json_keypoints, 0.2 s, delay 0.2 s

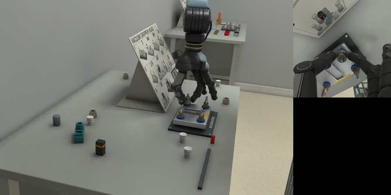R 363 33 63, 1 0 -100, -55 -83 0, 27, tips 0 -27 176, 30 105 172, 0 24 178, -30 103 173. Base. Camera 50 1141 488, 37 -86 -35, -91 -41 5
{"arm": {"points": [362.6, 32.9, 183.3, 376.6, 52.7, 63.4, 350.4, 13.1, 63.2], "thumb": [0.0, -26.8, 175.7], "index": [30.3, 104.8, 172.3], "middle": [0.0, 23.9, 177.7], "ring": [-30.3, 102.7, 173.1]}, "base": [0.0, 0.0, 0.000]}

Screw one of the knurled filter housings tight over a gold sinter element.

{"arm": {"points": [364.6, 32.3, 183.7, 361.1, 56.3, 63.7, 369.3, 9.0, 63.6], "thumb": [0.0, -27.2, 176.6], "index": [30.3, 116.2, 163.5], "middle": [0.0, 24.9, 177.8], "ring": [-30.3, 119.6, 160.6]}}
